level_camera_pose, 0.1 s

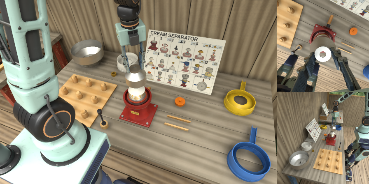R -49 498 610, 0 100 0, 96 0 29, 47. Base. Camera 815, -5 73 68, 100 7 0
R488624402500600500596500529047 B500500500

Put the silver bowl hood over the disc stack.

R487632403500600500596500529035
